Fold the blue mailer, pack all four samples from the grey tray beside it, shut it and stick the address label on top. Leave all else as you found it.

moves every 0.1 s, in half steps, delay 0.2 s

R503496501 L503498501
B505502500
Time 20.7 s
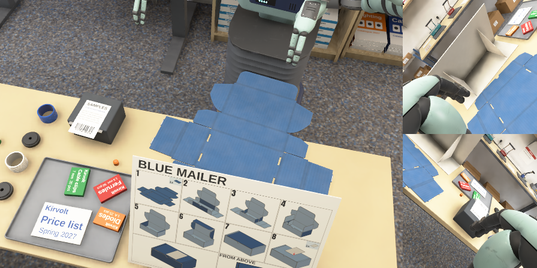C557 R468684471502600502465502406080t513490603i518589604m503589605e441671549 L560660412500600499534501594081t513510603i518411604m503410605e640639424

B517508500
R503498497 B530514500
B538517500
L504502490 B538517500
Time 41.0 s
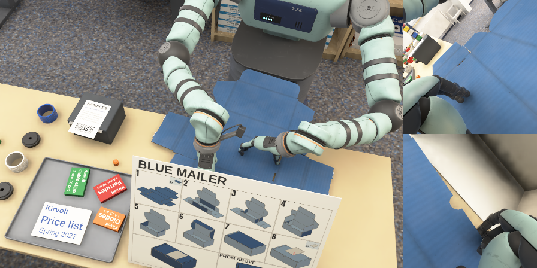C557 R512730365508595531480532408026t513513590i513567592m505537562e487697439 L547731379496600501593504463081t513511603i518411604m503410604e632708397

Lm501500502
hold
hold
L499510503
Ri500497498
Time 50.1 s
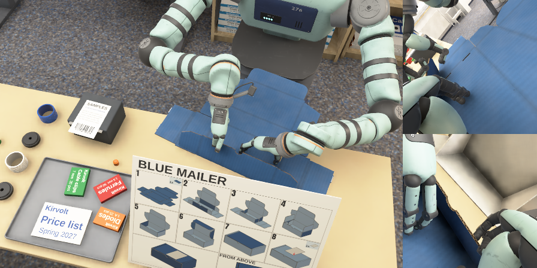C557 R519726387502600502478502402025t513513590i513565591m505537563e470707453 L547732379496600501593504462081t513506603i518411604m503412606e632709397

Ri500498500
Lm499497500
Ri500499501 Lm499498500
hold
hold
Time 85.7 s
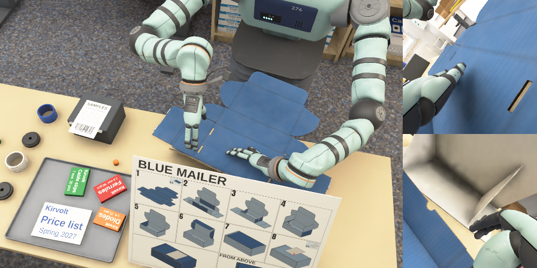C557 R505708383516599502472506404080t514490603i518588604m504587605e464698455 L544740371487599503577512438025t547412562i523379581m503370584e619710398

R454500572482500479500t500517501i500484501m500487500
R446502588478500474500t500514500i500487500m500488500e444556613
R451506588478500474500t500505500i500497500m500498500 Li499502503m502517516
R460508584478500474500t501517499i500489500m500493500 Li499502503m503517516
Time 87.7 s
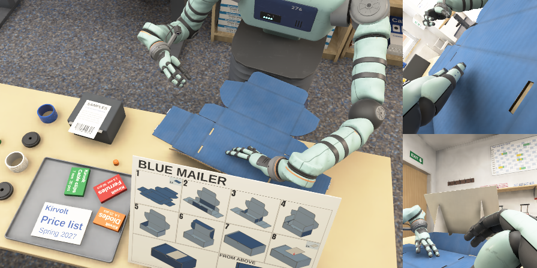C557 R496719437576540449474447419044t513511604i518568605m504569605e495752532 L543740371486599503577513438025t547412562i522380580m504370585e619710398

R533534516472488490500e543502514
R540536513469490489500e537500510 Li500502503m502520517
R545540509469490489500e528500505 Li500500501
R551540502472488490500
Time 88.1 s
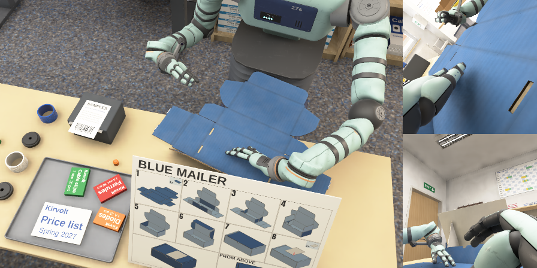C557 R503727441583522448475432431044t513511604i518568605m504569605e509753535 L543740371486599503577513438025t547412562i523380581m504371585e619710398

R553536497472488490500 Li500501502
R536522498482492494500
Li500502503m503520517
Li500503503
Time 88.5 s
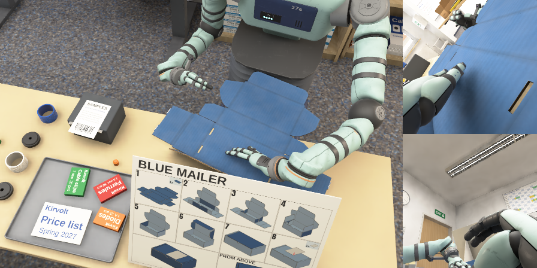C557 R514735441588502452473420447044t513511604i518568605m504569605e518754534 L543740371486599503577513438025t547412562i522380581m504371585e619710398

R500498500500500500500
Lm502521518
R501498497 Li500503503
R518498481e500504489 Li500502503
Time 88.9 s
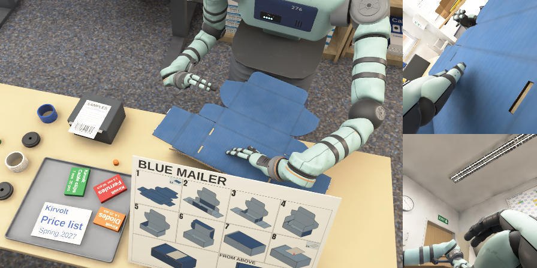C557 R516736441588501453473419448044t513511604i518568605m504569605e519754533 L543740371486599503577513438025t547412562i522380582m504371585e619710398

R540498466e498504486
R547500463
R544500466e503504481
R536500472501498502500e490504487 Li500502502
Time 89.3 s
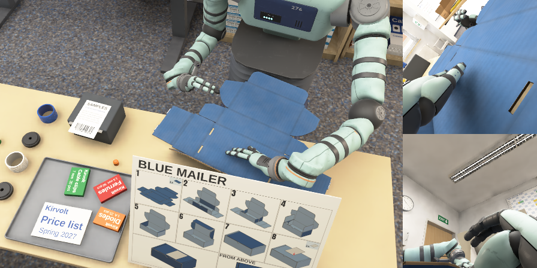C557 R520736437588500453473419449044t513511604i518568605m504569605e519755532 L543740371486599503577513438025t547412562i522380582m504371585e619710398

R526500480
R515496489502500499500e496502495
R507492495504500498500 Lm503522517
R502484499507500497500e489498509
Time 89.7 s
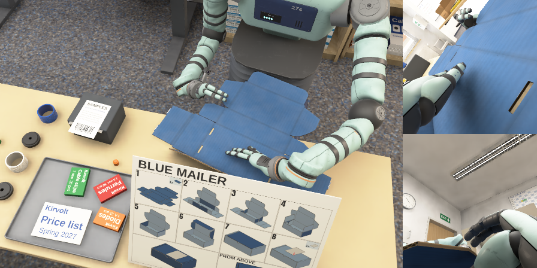C557 R528736431589501454474419448044t513511604i518568605m504569605e519756529 L543740371486599503577513438025t547412562i522380582m504371585e619710398

R499474503510500493500
R499474503510500493500
R500476500510500493500
R498476494510500493500 Lm503521517
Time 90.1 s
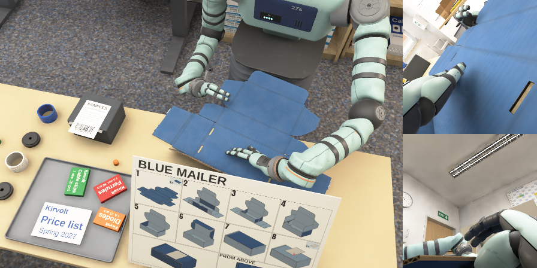C557 R529733431589501454472422444045t512511604i518568605m504569605e517755530 L543740371486599503577513438024t547412562i522380582m504371586e619710398

R497476493510500493500 Li500501501
R497474493512500493500
R497472493514500492500t502502501
R494470492514500492500t502503501
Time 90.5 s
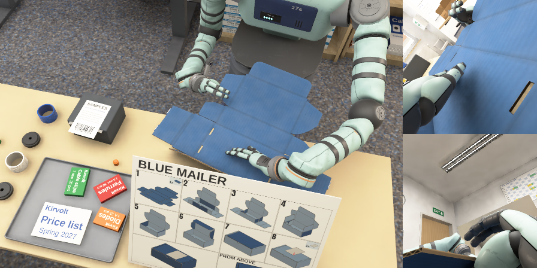C557 R529728430589500454468428438047t511509604i518568605m504569605e515755531 L543740371486599503577513438024t547412562i522380582m504371585e619710398

R493466490514500492500 Lm502521518
R492466486516502491500t504505500
R491468484518502490500t504506500
R491468480518500490500
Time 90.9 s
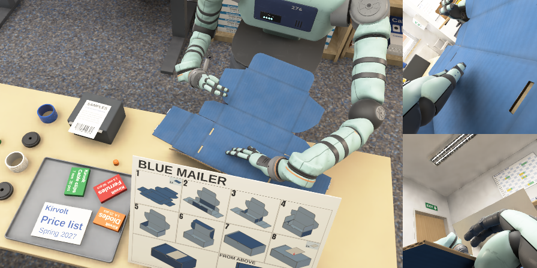C557 R528721428589500455465437431048t511507605i518568605m504569605e508755532 L543740371486599503577513438025t547412562i522380581m504371585e619710398

R489470479516500491500t504506500
R487474479516502491500
R488476477518502490500t504506499 Lm502521517
R486478473515500489500
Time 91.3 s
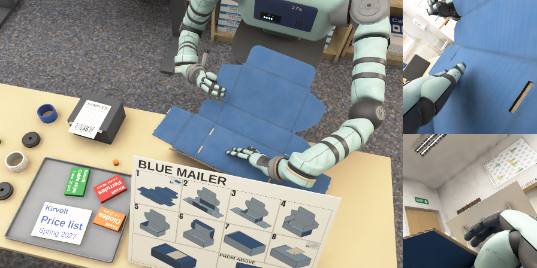C557 R525715424589500455461449423046t512509605i518568605m504569605e495753529 L543740371486599503577513438025t547412562i522380581m504371585e619710398

R485480474513500490500
R490488482510500493500 Lm502522517
hold
R497498499502502499500t502503500
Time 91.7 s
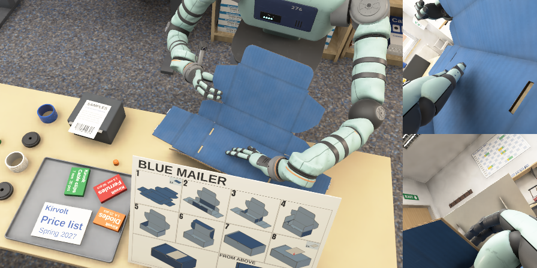C557 R523710419589499455458461418044t513511604i518568605m504569605e484749523 L543740371486599503577513438025t547412562i522380581m504371585e619710398

Li501501501
R500498500
Rt501503500
R499498498t501502500 Lm503522518
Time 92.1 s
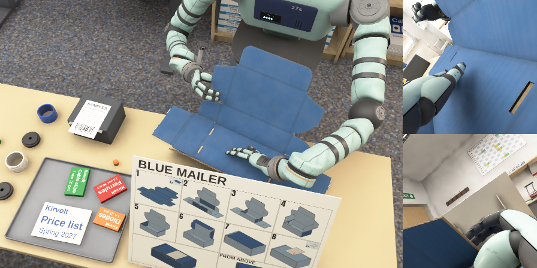C557 R522710418589499454457463418044t514511604i518568605m504569605e484749522 L543740371486599503577513438024t547412562i522380582m503371585e619710398

R495492489507500497500
R488486477515500494500 Li500500501
R483486470518500490500t500503500
R482488468518500490500
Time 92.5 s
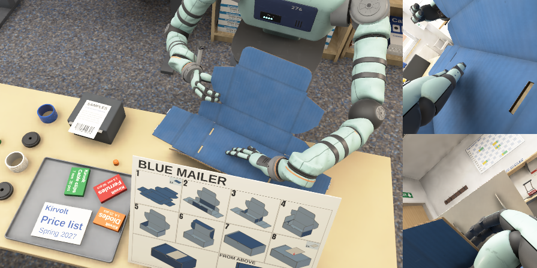C557 R521709417589499454456467416045t514511604i518568605m504569605e484750521 L543740371486599503577513438025t547412562i523380581m504371585e619710398

R482490468518500490500 Li500502503
R481492467518500490500 Li500503504
R481496467516500491500
R482500468516502491500
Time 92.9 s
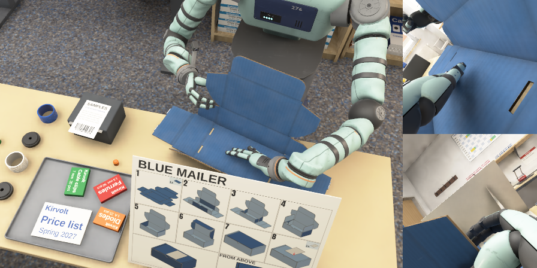C557 R518706410589499455455482413045t513510604i518568605m504569605e483750513 L543740371486599503577513438025t547412562i523379582m504371585e619710398

R483502470516502491500 Li500500499m502522518
R485504469515500494500
R485506469515500494500
R485506469514500492500 Li500500499
